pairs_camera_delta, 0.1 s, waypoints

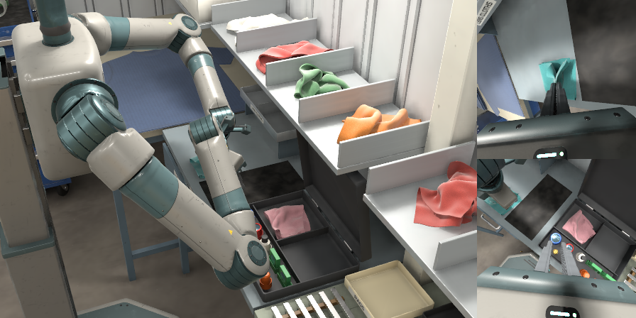R -7 74 1660, 28 54 79, 78 35 -52, 22. L -83 -8 1965, -13 40 91, 24 90 -36, 3. Base. Camera 1191, -2 -81 -58

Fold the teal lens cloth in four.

R: position x=+3 y=+9 z=-15 rotation rx=-0.4 ry=-0.8 rz=-0.2 | L: position x=+5 y=+22 z=-2 rotation rx=+4.1 ry=-0.2 rz=+1.0 grip=-2 | base forward=+0 left=+0 turn_left=+0.0
